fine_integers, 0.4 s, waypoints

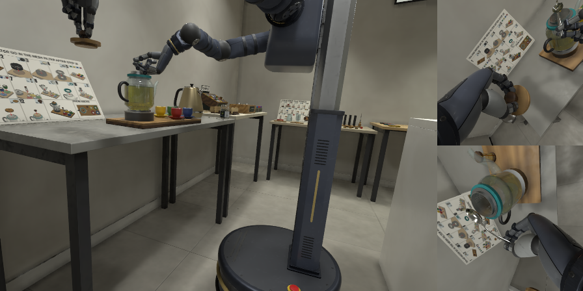R 567 249 1047, 89 46 -4, 7 -21 -97, 0, tips 14 42 124, 23 53 125, 7 53 125, -10 43 56, -22 42 51. L 550 484 1087, 1 0 -100, -90 43 -1, 20, tips 14 -29 124, 23 -63 125, 6 -65 125, -10 -43 56, -22 -41 51. Base. Camera -29 1023 931, 31 -93 -19, -94 -33 7
56719,24851,104745,-15466,7162,-10071,0,1430,4165,12445,2339,5326,12484,679,5324,12526,-997,4312,5617,-2182,4166,5068,55018,48385,108651,-16726,26552,-64,1995,1422,-2919,12430,2302,-6330,12461,611,-6498,12491,-987,-4290,5560,-2170,-4144,5065,0,0,0

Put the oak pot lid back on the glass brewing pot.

56749,24918,105531,-15075,7746,-9544,0,1689,5676,11912,2207,4578,12204,597,4564,12141,-1008,4333,5608,-2145,4166,5062,55025,48406,108658,-16606,26618,-14,559,1589,-4882,11828,2232,-5584,12235,588,-5377,12008,-997,-4310,5523,-2133,-4145,5072,0,-2,0
